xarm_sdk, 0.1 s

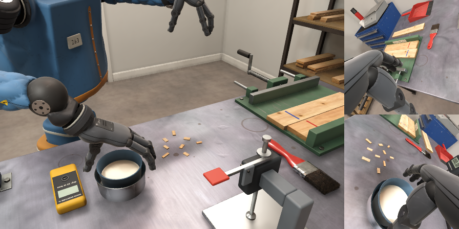R 484 -416 865, 2 1 -100, 86 50 2, 96, tips 17 -25 117, 31 119 115, 6 120 117, -19 120 113. L 535 3 1073, 0 0 -100, -100 0 0, 96, tips 17 13 122, 29 -106 123, 6 -107 125, -18 -107 121. Camera 750 -831 1277, -27 82 -51, 95 31 -1
right.set_servo_cartesian([484.1, -416.0, 865.0, 179.0, 0.1, 120.2])
right.set_gripper_position(850)
right.move_thumb(16.9, -24.9, 116.8)
right.move_index(30.5, 119.3, 115.4)
right.move_middle(5.6, 120.2, 116.9)
right.move_ring(-19.3, 119.9, 113.1)
left.set_servo_cartesian([535.4, 3.2, 1072.8, 179.8, 0.1, -90.0])
left.set_gripper_position(850)
left.move_thumb(16.9, 12.6, 122.0)
left.move_index(29.1, -106.0, 123.5)
left.move_middle(5.6, -106.9, 124.6)
left.move_ring(-18.0, -107.0, 121.0)

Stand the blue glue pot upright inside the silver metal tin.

right.set_servo_cartesian([484.8, -416.0, 868.3, 179.0, 0.1, 120.2])
right.move_thumb(16.9, -21.8, 116.8)
right.move_index(29.5, 114.2, 118.4)
right.move_middle(5.6, 115.2, 119.9)
right.move_ring(-18.3, 114.9, 116.0)
left.set_servo_cartesian([535.4, 3.2, 1072.8, 179.8, 0.0, -90.0])
